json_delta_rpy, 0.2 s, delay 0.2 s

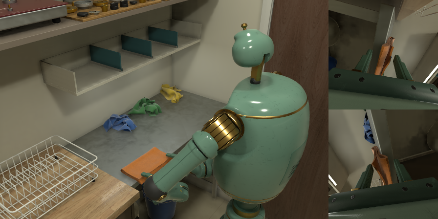R 446 -6 865, 99 1 -17, -17 0 -99, 52. L 444 190 865, 99 0 -17, 17 1 99, 53. Base. Camera -394 1096 1919, 54 -69 -48, -79 -62 -1

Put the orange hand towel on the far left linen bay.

{"right": {"position": {"x": 1.5, "y": -0.2, "z": 0.5}}, "left": {"position": {"x": 1.8, "y": 0.5, "z": -0.6}, "grip": 0.47}}
